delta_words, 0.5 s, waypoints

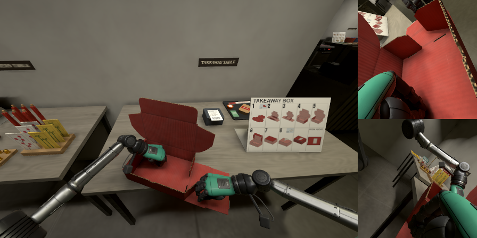R 88 537 186, -44 90 3, -90 -44 6, 0, tips 15 46 122, 22 51 126, 4 49 125, -12 51 122, -26 52 109. L -95 570 347, 1 99 15, -100 1 -5, 0, tips 14 -41 124, 21 -49 125, 5 -49 124, -13 -51 122, -27 -53 109. Base. Head -5 35. Camera 1368, 0 63 78, 100 -1 0

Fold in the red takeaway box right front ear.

R left 22 up 5 away 36 tipnear 1 cw 1 tipright 9t503522488i497484493m501494497r500500500l499500500 L left 4 down 12 tipleft 1t503486495i499506498m499502499r500500500l500500500 B500500500
